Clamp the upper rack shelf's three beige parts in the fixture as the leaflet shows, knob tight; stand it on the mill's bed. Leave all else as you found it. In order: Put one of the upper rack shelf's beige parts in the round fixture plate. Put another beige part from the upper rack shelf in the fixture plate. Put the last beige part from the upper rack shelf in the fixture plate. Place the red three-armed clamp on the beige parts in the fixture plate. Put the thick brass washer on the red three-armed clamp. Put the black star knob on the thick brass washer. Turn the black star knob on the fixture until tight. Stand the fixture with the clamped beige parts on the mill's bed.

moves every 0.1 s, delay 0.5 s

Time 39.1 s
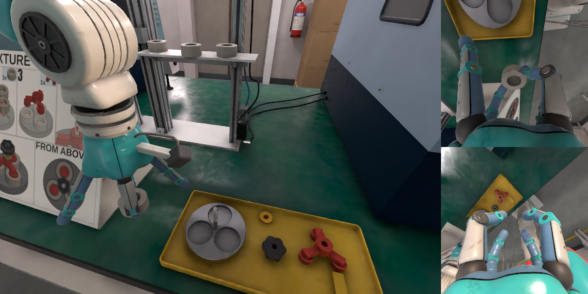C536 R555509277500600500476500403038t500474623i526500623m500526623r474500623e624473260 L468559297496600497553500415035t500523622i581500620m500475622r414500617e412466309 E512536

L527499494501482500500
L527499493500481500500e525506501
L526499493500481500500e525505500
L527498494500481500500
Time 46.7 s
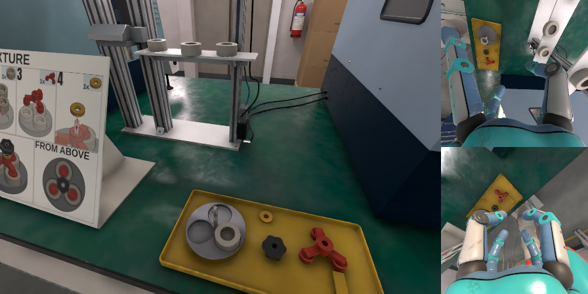C536 R555509277500600500476500403038t500474623i526500623m500526623r474500623e624473260 L494478327512598513428500570053t500533623i594500611m500467623r408500612e418430301 E512536

L502493524502481500500
L502495523502482500500
L503497522501484500500
L504498525501490500500
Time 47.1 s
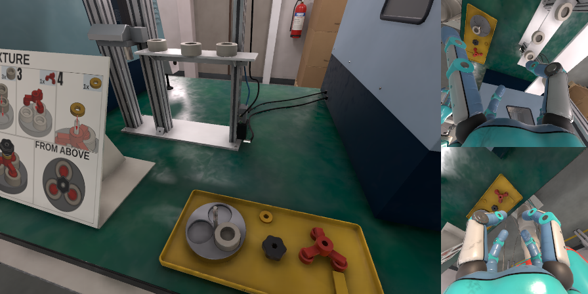C536 R555509277500600500476500403038t500474623i526500623m500526623r474500623e624473260 L494471336509598516412500547053t500533623i594500611m500467623r408500612e422427300 E512536

L505499527500496500500
L506499525
L506499519
L503499510
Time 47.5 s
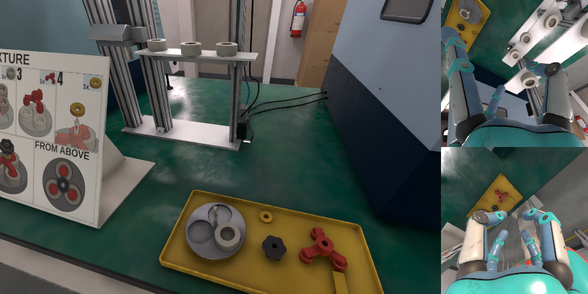C536 R555509277500600500476500403038t500474623i526500623m500526623r474500623e623473260 L494469346505598520403500525053t500533623i594500611m500467623r408500612e428427300 E512536

L501498504501500499500
hold
L500499499
hold
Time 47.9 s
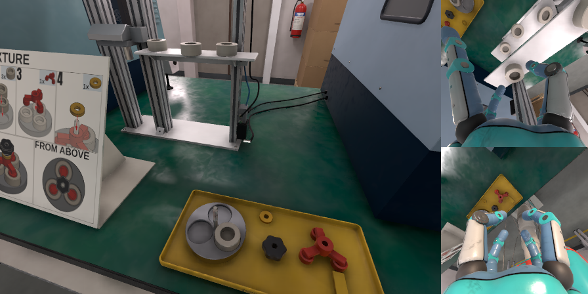C536 R555509277500600500476500403038t500474623i526500623m500526623r474500623e623473260 L496470357503598520402500518053t500533623i594500611m500467623r408500612e438430302 E512536

hold
hold
hold
hold
